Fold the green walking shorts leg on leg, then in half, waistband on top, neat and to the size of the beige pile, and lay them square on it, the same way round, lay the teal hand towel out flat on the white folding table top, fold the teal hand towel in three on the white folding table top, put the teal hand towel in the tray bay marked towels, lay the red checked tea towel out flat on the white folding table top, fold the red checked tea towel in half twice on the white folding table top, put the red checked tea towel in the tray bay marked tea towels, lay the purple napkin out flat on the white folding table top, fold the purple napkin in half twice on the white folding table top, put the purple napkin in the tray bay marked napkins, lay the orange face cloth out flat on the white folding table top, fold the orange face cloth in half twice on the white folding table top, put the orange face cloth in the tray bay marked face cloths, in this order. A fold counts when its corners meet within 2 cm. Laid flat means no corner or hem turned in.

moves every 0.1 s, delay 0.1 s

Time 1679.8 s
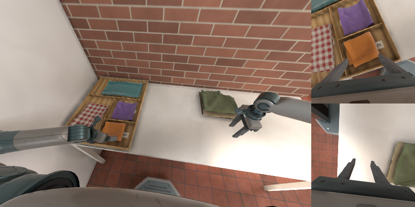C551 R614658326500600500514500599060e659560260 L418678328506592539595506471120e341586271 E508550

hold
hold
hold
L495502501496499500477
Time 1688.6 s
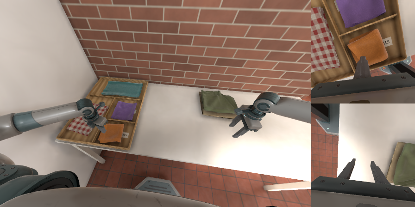C551 R614658326500600500514500599060e659560260 L410679336500600500594500466000e346587284 E508550

L488509528500521500500
L492509523500519500500
L495510517501516500500
L498511512501511500500
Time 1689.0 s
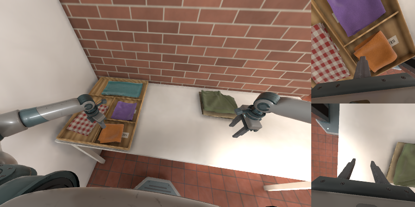C551 R614658325500600500514500599060e659560260 L405683346500600499583499444000e349589288 E508550

L499512509e507505508
L500511507
L501509506
L501508505
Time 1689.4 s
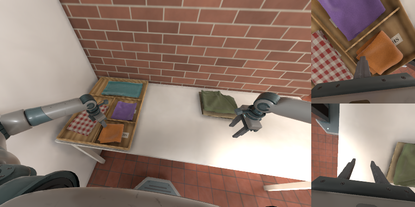C551 R614659325500600500514500599060e659560260 L405687349500600500579500438000e351591290 E508550

L501506506
L501505506
L500504507
L501504507
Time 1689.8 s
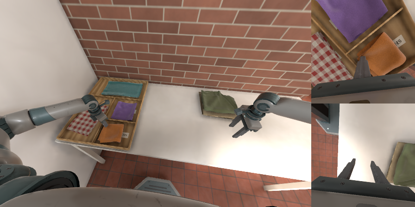C551 R614659325500600500514500599060e659560260 L406689351500600500579500438000e352592291 E508550

L501504507
L501503507
L501502506
hold
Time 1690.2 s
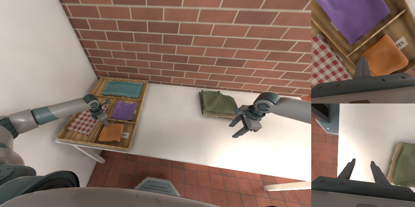C551 R614659325500600500514500599060e659560260 L406690353500600500579500438000e353594292 E508550

L500501501
hold
hold
L499496500
L499491500
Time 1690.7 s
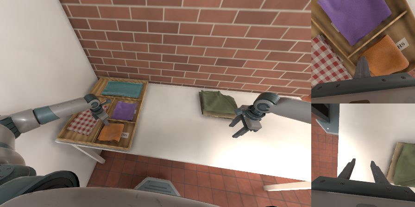C551 R614659325500600500514500599060e659560260 L406691354500600500579500438000e354594293 E508550

L499486500
L500483498500499500500
L504481494501495500500
L510481488502490500500
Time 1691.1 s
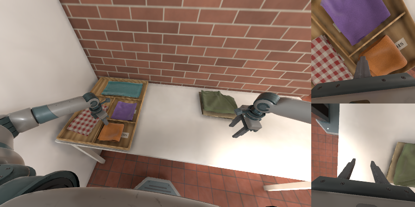C551 R614659325500600500514500599060e659560260 L406687354500600500579500438000e353593293 E508550

L519482480503487499500
L527484473504486499500
L532487468504485499500
L534490466504485499500
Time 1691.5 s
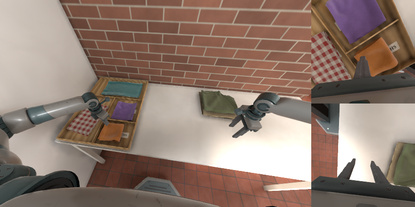C551 R614659325500600500514500599060e659560260 L410682350500600503585501448000e351591291 E508550

L532494467503486498500
L529497469503488498500
L527500471503489498500
L526501473503490498500
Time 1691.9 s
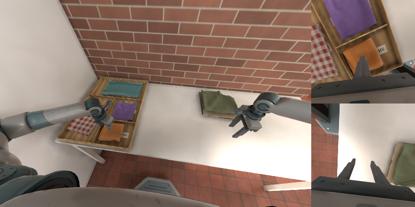C551 R614659325500600500514500599060e659560260 L422680339501600508593502463000e351594288 E508550

L525502473502491498500
L524502474502491498500
L523503474502491498500e507515501
L521503476503491499500e508515501
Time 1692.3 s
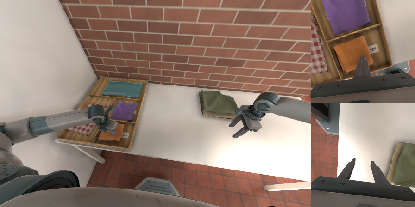C551 R614659326500600500514500599060e659560260 L428680332502599510596501472000e353598287 E508550

L517504480502492499500
L514503484502493499500
L509502490
hold
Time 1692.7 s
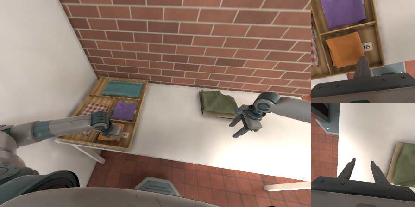C551 R614658326500600500514500599060e659559260 L434681325502599513598501481000e354601287 E508550

hold
hold
hold
L497502499
L494505499
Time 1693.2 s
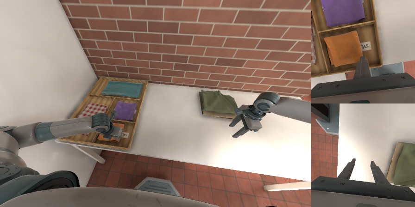C551 R614658326500600500514500599060e659560260 L436681324502599514598501483000e355602287 E508550

L491508499
L489509499
L489509499
L491509499
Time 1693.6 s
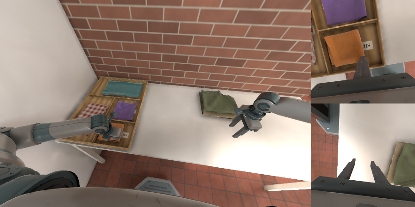C551 R614658326500600500514500599060e659560260 L433684324502599514598501483000e354602286 E508550

L492509499
L494508500
L493507500
L493506501
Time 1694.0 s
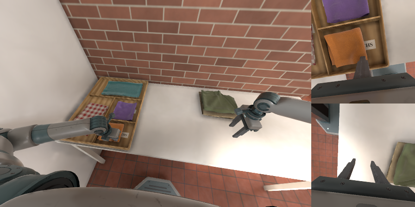C551 R614658326500600500514500599060e659560260 L431687324502599514598501483000e353601284 E508550

L492506500
L492505500
L492504500
L493504500
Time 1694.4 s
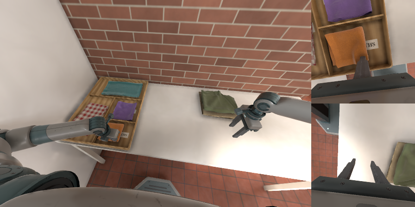C551 R614658326500600500514500599060e659560260 L428689325502599514598501483000e352601283 E508550

L494503500
L495502499
hold
L498500499
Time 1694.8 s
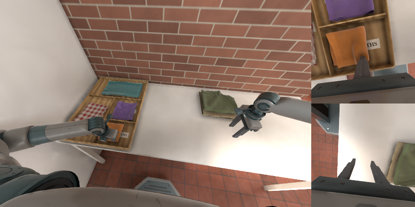C551 R614658326500600500514500599060e659560260 L427690325502599514598501483000e351600282 E508550

hold
hold
L498500499500500500514
L496500500500500500512
L495500500
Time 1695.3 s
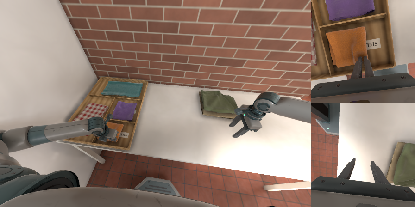C551 R614658326500600500514500599060e659560260 L426690325502599514598501483014e351599282 E508550

L494500501500500500507
L494500501
L494500501500500500510
L494500500
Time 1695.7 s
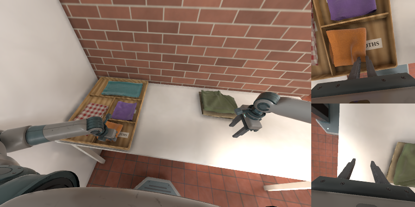C551 R614658326500600500514500599060e659560260 L425690325502599514598501483027e350598281 E508550

L494500500500500500507
L494500500
L493500500500500500508
L493500500
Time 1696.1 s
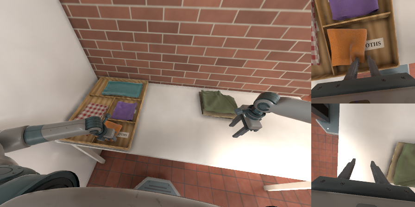C551 R614658326500600500514500599060e659560260 L423690326502599514598501483042e349597281 E508550

L493499500500500500504
L494499500
hold
hold
